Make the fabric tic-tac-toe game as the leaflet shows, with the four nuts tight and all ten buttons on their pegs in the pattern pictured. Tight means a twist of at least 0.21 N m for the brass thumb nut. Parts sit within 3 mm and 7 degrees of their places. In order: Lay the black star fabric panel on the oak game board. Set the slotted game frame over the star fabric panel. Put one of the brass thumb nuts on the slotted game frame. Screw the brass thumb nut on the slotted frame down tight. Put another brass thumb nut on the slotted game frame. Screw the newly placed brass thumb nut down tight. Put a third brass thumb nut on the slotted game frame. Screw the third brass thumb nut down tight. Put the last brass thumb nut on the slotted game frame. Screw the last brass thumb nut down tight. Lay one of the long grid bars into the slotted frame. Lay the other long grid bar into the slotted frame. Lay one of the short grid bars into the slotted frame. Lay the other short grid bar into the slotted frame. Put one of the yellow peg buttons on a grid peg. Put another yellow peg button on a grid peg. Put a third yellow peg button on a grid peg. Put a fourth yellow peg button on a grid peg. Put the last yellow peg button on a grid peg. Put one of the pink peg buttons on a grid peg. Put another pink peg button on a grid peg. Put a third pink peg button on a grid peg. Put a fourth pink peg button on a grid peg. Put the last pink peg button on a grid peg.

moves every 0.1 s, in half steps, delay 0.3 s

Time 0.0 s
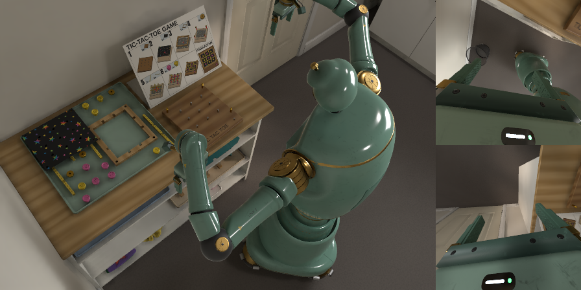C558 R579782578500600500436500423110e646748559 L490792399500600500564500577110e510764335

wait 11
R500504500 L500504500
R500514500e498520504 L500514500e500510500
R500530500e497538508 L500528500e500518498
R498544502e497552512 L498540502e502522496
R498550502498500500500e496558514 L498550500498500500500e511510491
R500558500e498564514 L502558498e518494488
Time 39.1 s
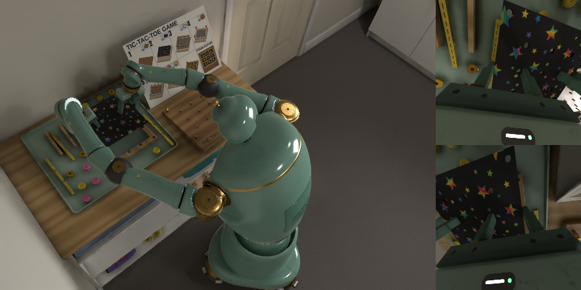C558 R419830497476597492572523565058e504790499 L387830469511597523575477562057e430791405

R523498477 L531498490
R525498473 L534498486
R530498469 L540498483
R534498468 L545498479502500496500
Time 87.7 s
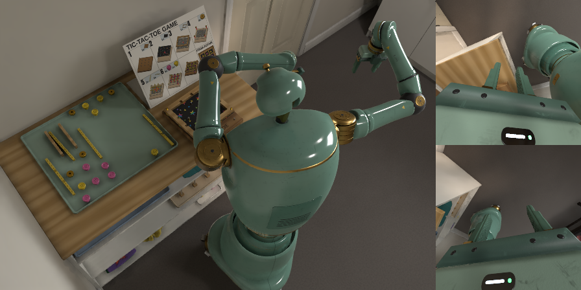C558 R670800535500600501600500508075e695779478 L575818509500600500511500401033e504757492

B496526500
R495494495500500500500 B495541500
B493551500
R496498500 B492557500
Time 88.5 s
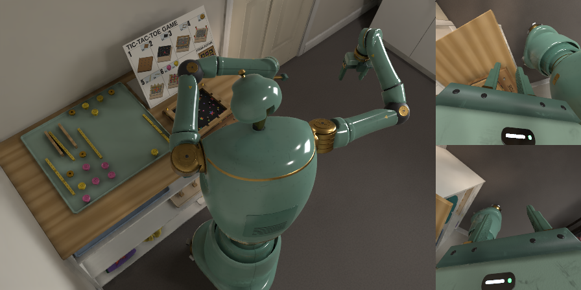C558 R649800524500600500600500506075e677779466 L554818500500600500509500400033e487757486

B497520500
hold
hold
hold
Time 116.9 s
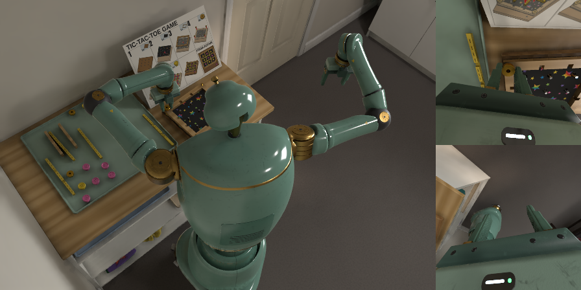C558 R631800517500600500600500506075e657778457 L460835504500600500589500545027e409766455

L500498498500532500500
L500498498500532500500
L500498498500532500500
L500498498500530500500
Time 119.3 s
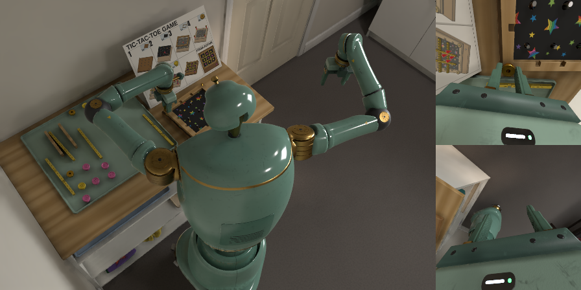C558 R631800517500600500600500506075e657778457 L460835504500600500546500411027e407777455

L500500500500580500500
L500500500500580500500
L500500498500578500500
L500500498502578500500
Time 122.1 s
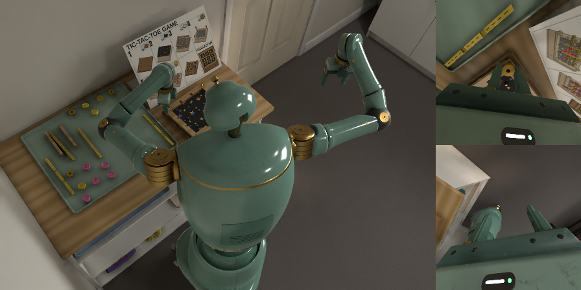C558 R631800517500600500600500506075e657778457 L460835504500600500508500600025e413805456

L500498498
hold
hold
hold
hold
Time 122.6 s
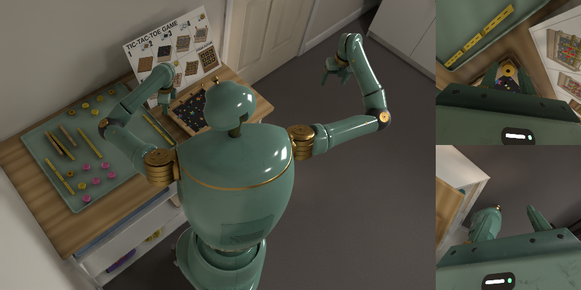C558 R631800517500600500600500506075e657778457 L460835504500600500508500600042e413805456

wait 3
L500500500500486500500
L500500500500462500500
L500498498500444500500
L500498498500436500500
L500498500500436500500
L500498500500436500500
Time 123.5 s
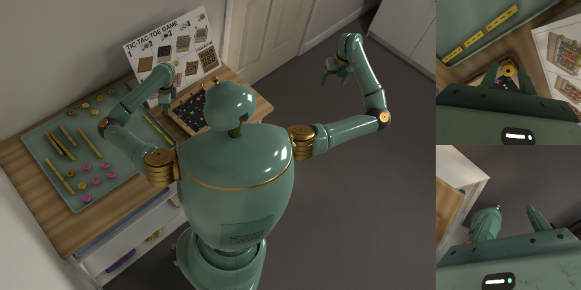C558 R631800517500600500600500506075e657778457 L460835504500600499496501600042e412804456

L500498498500438500500
L500498498500438500500
L500500498500438500500
L500498500502436500500
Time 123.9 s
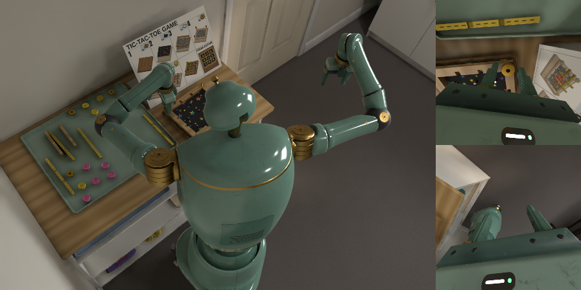C558 R631800517500600500600500506075e657778457 L460835504500600499451501587042e410799456

L500498498502436500500
L500498498500438498500
L500500500500438498500
L500500500500436500500
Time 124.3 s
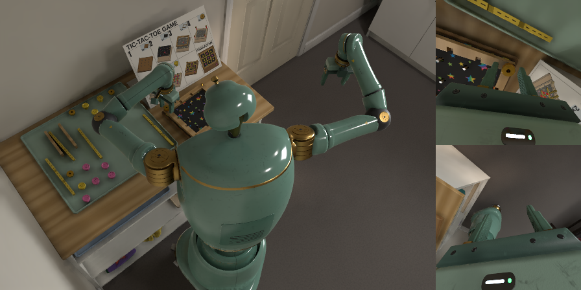C558 R631800517500600500600500506075e657778457 L460835504500600499417500556042e409795455

L502498498500436500500
L502498498500438500500
L500498500500438500500
L498498500500438500500
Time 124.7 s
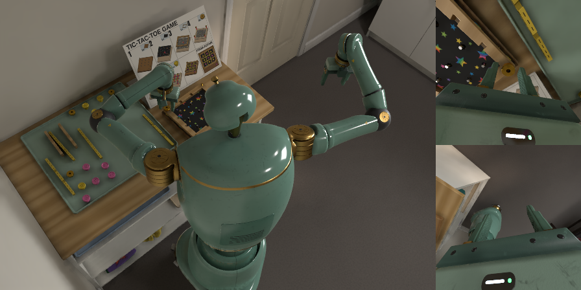C558 R631800517500600500600500506075e657778457 L460835504501600500401501513042e408791455

L498498500500438500500
L500500498500438500500
L500500498500436500500
L500498500500436500500
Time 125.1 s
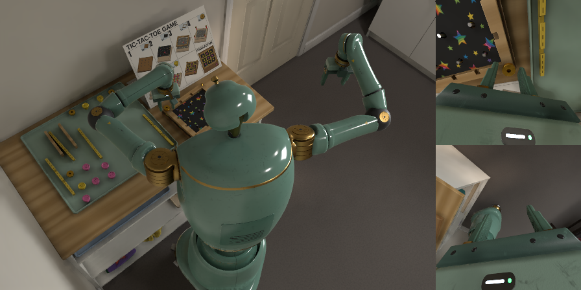C558 R631800517500600500600500506075e657778457 L460835504501600500405501467042e407788455

L500498500500438500500
L500498500500438500500
L500498500500438500500
L500498498500436500500
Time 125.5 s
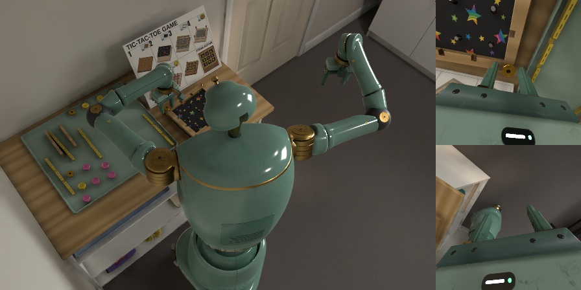C558 R631800517500600500600500506075e657778457 L460835504500600500430501428042e407784455

L500500498500436500500
L500500498500450500500
L500498498500476500500
hold
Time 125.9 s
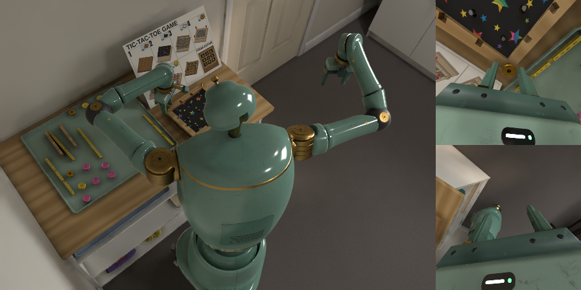C558 R631800517500600500600500506075e657778457 L460835504500600500470500405042e407780455

hold
L498500500
hold
hold
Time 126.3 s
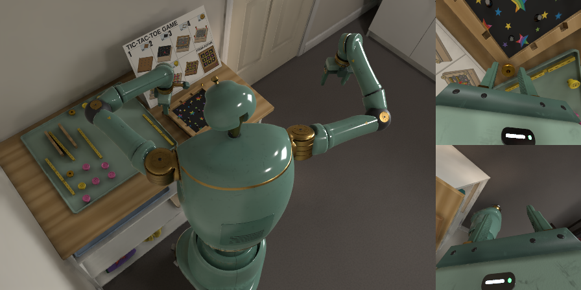C558 R631800517500600500600500506075e657778457 L460835504500600500492500400042e407779455

hold
L500498498500500500496
hold
L500498500500500500496
hold
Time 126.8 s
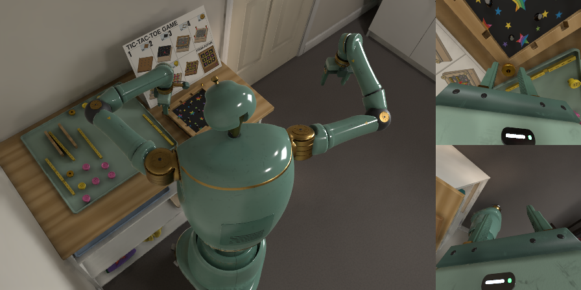C558 R631800517500600500600500506075e657778457 L460835504500600500492500400042e407779455

L500500500500500500496
hold
L500498498500500500496
L500498498
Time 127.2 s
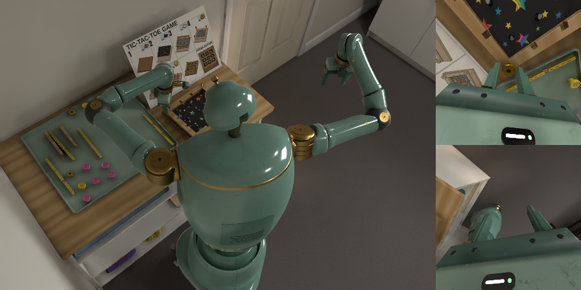C558 R631800517500600500600500506075e657778457 L460835504500600500492500400034e407779455

L500500500500500500496
L500500500
L500500500500500500496
hold
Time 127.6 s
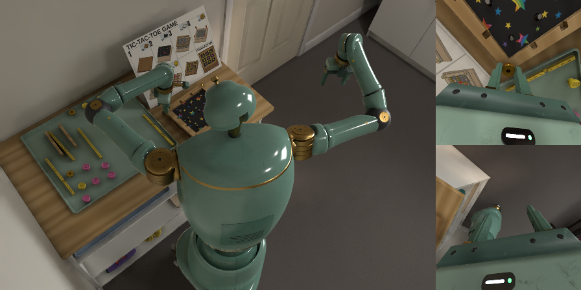C558 R631800517500600500600500506075e657778457 L460835504500600500492500400026e407779455

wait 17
L500500498502518500500
L500500498500548500500
L500500498500570500500
L500500500500578500500
L500498500500580500500
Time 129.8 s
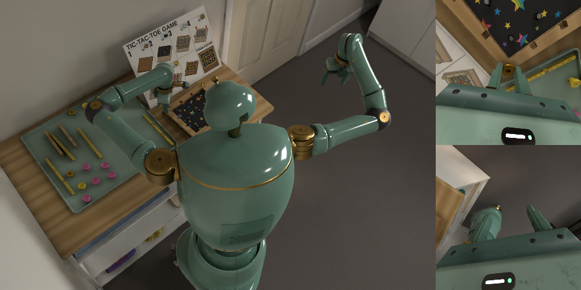C558 R631800517500600500600500506075e657778457 L460835504500600501487501401025e407779455

L500498500500580498500
L500498500500562500500
L500498500500530500500
hold
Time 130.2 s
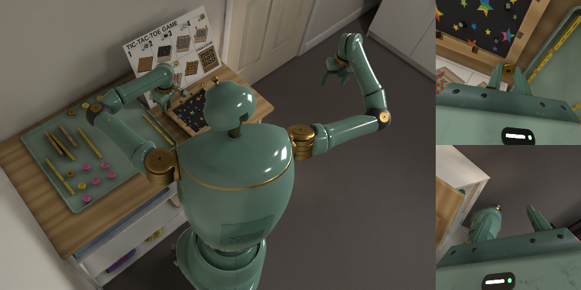C558 R631800517500600500600500506075e657778457 L460835504500600500438500422025e407783455

hold
L500498500502500500517
hold
hold
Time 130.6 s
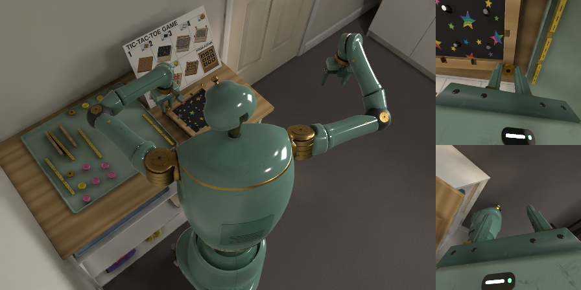C558 R631800517500600500600500506075e657778457 L460835504500600500418500442025e407785455

hold
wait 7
L500500498500500500496
hold
L500500498500500500496
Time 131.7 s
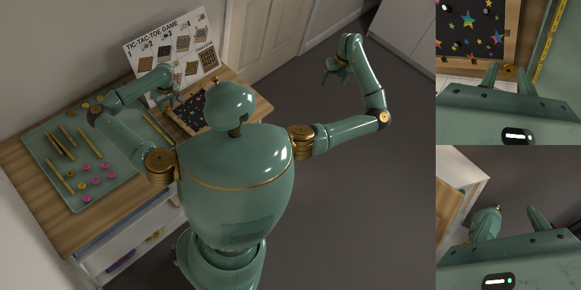C558 R631800517500600500600500506075e657778457 L460835504500600500418501442042e407785455

hold
L498498500500500500496
hold
L500498500500500500496
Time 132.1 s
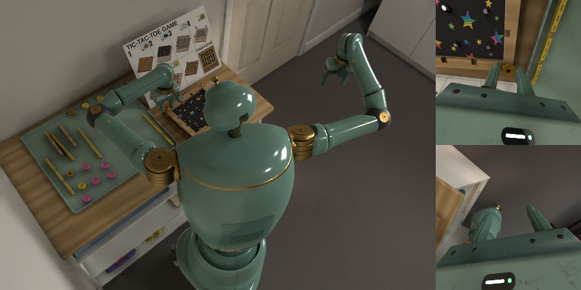C558 R631800517500600500600500506075e657778457 L460835504500600500418501442034e407785455

hold
L500500498500500500496
hold
L500500498500500500496
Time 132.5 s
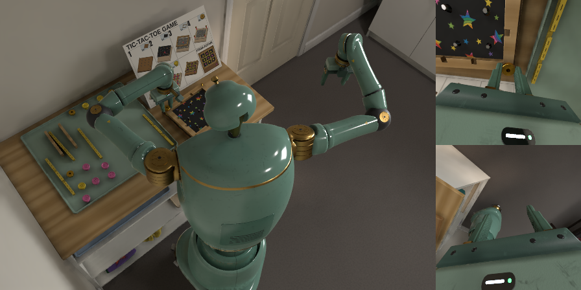C558 R631800517500600500600500506075e657778457 L460835504500600500418500442026e407785455

hold
hold
hold
L500498498
hold
hold
hold
hold
hold
L500498500
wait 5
L500498500500508500500
L500498498500520500500
L500498498500528500500
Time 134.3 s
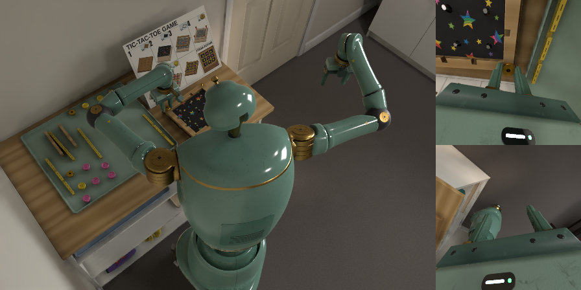C558 R631800517500600500600500506075e657778457 L460835504500600500418500442025e407785455

L500498498500532500500
L500498498500532500500
L500498498500532500500
L500498498500532500500
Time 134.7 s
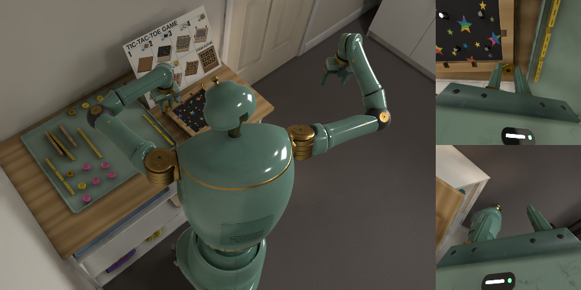C558 R631800517500600500600500506075e657778457 L460835504500600500412500452025e407786455

L500498498500532500500
L500498498500530500500
L500498498500530500500
L500498498500532500500
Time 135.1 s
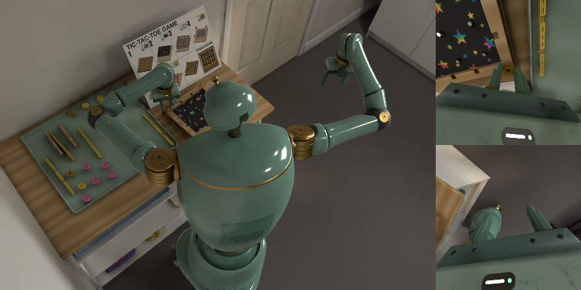C558 R631800517500600500600500506075e657778457 L460835504500600500403500474025e407788455

L500498498500532500500
L500498498500532500500
L500498498500532500500
L500498498500532500500
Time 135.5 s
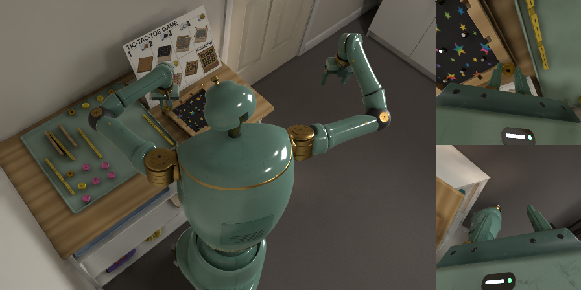C558 R631800517500600500600500506075e657778457 L460835504500600500400500497025e407789455

L500498498500530500500
L500498498500530500500
L500498498500532500500
L500498498500526500500
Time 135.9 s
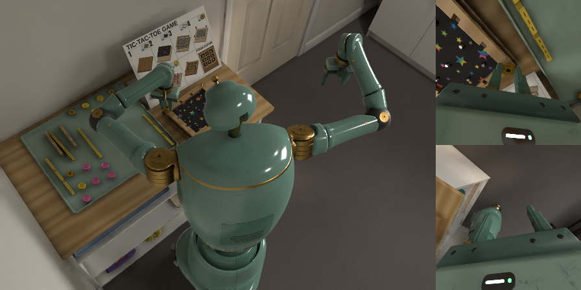C558 R631800517500600500600500506075e657778457 L460835504500600500402500521025e408791455

hold
hold
hold
L500498498500516500500
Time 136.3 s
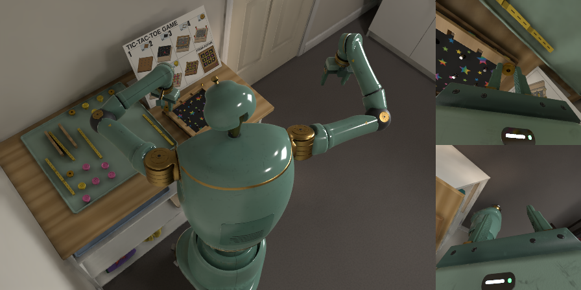C558 R631800517500600500600500506075e657778457 L460835504500600500409500541025e408793455

L500498498500544500500
L500498498500566500500
L500498498500574500500
L500498498502574500500
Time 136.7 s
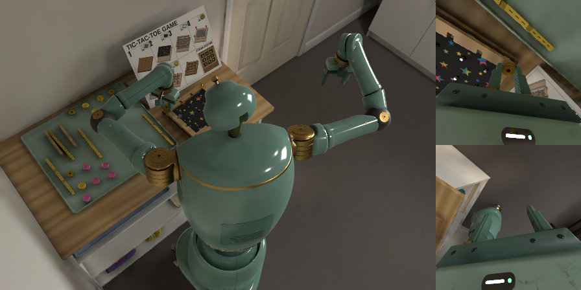C558 R631800517500600500600500506075e657778457 L460835504500600500411500546025e408793455

L500498498502574500500
L500498498500574500500
L500498498500574500500
L500498498500572500500
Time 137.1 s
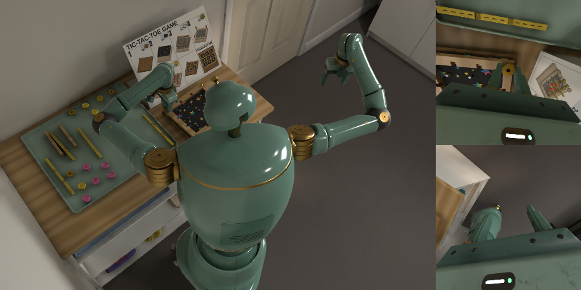C558 R631800517500600500600500506075e657778457 L460835504500600500445500583025e409797455

L500498498500556500500
L500498500500530500500
hold
hold
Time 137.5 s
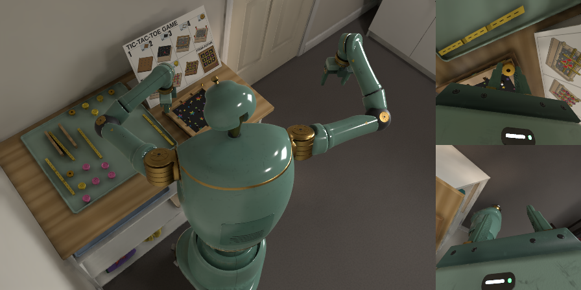C558 R631800517500600500600500506075e657778457 L460835504500600500495500600025e411801455

hold
L500500500500500500514
hold
hold
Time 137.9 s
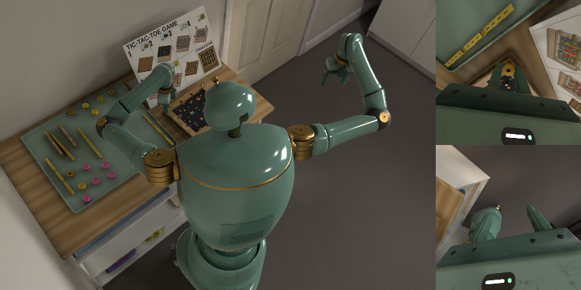C558 R631800517500600500600500506075e657778457 L460835504500600500509500600025e411802455

L500498498
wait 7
L500500498500486500500
L500500498500462500500
L500498500500444500500
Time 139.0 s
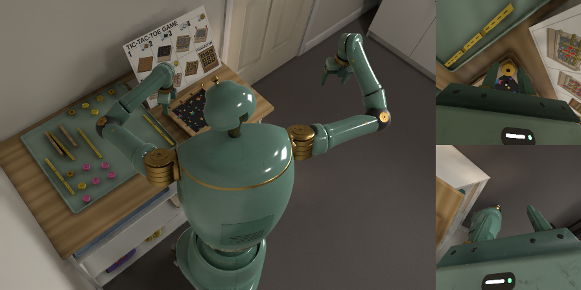C558 R631800517500600500600500506075e657778457 L460835504500600500509500600039e411802455

L498498500500436500500
L498498498500436500500
L498498498500438500500
L500498498500438500500
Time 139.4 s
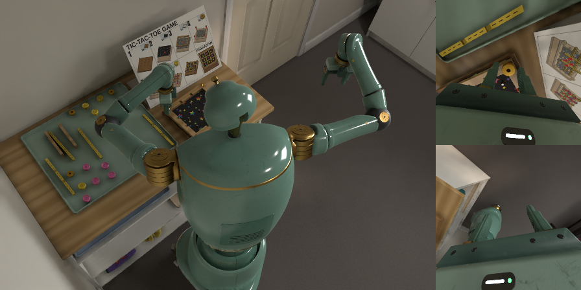C558 R631800517500600500600500506075e657778457 L460835504500600500485500599039e410800455

L500498500500436500500
L500498500500436500500
L500500500500438500500
L500498498500438500500
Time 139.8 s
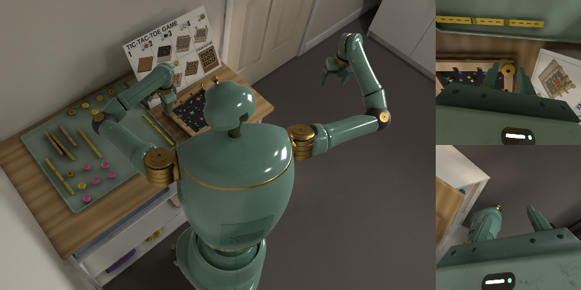C558 R631800517500600500600500506075e657778457 L460835504500600500442500582039e409796455

L500498498500438498500
L500498500500436498500
L500500500500436500500
L500498500500438500500
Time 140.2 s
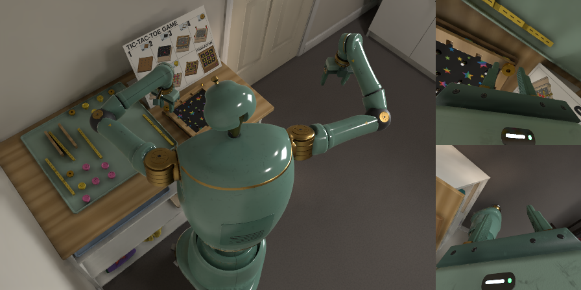C558 R631800517500600500600500506075e657778457 L460835504500600499412500547039e408792455

L500498498500438500500
L500498498500438500500
L500500500500438500500
L500500500500436500500
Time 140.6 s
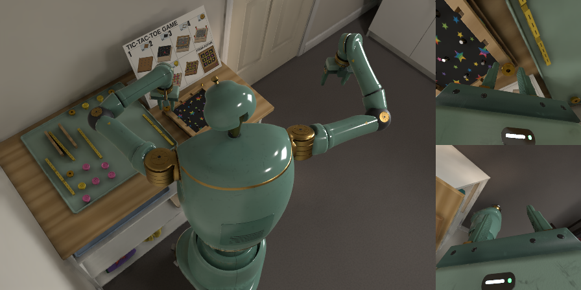C558 R631800517500600500600500506075e657778457 L460835504501600500400501502039e407788455

L500498498500436500500
L498498498500438500500
L500498498500438500500
L500498500500436500500
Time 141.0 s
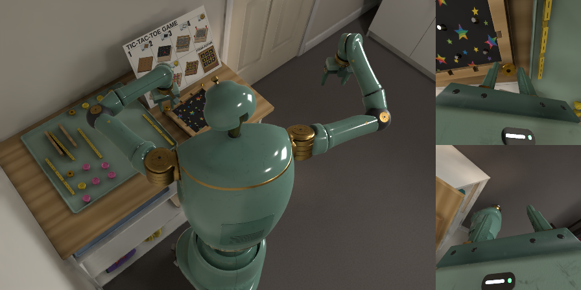C558 R631800517500600500600500506075e657778457 L460835504501600500410501457039e407785455

L500498500500438500500
L500500500498438500500
L500500500498438500500
L500498500500436500500
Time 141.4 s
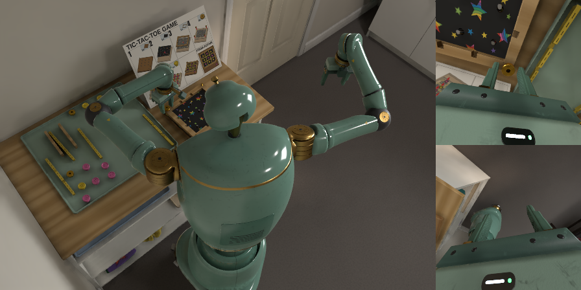C558 R631800517500600500600500506075e657778457 L460835504501600501439501421039e406781455

L500498498500450500500
L500498498500476500500
L500500498500494500500
hold
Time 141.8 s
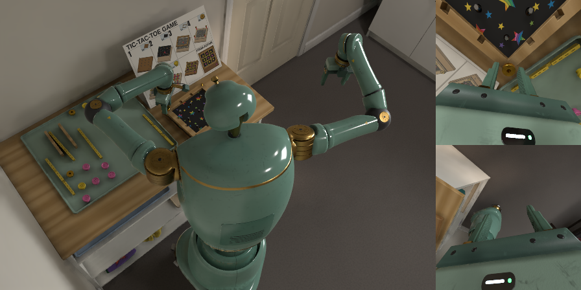C558 R631800517500600500600500506075e657778457 L460835504500600500480500402039e407778455

hold
hold
L500498500
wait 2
L500498498500500500496
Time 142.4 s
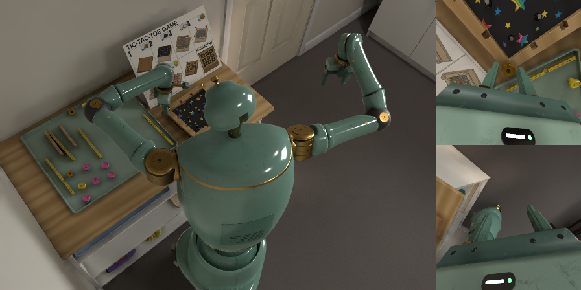C558 R631800517500600500600500506075e657778457 L460835504501600500491500400039e407777455

hold
L500500500500500500496
L500500500
L500500498500500500496
L500498498
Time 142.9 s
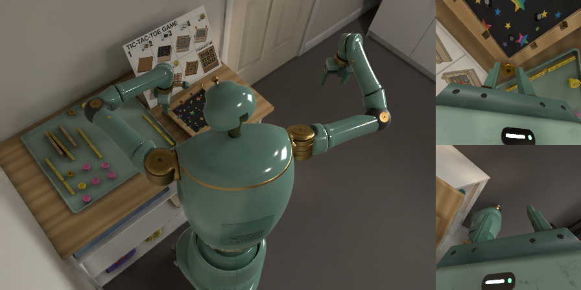C558 R631800517500600500600500506075e657778457 L460835504501600500491500400035e407777455

L500498500500500500496
hold
L500498500502500500496
hold
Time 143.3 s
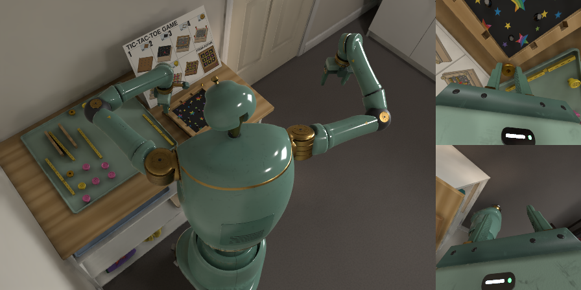C558 R631800517500600500600500506075e657778457 L460835504501600500491500400027e407777455

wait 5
L500498500500500500500
hold
hold
L500498498
hold
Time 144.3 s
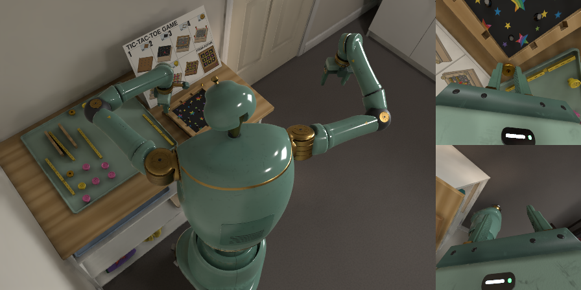C558 R631800517500600500600500506075e657778457 L460835504500600500491500400025e407777455

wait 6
L500498498500518500500
L500498498500550500500
L498498498500574500500
L498498498500580500500
L498498498500580500500
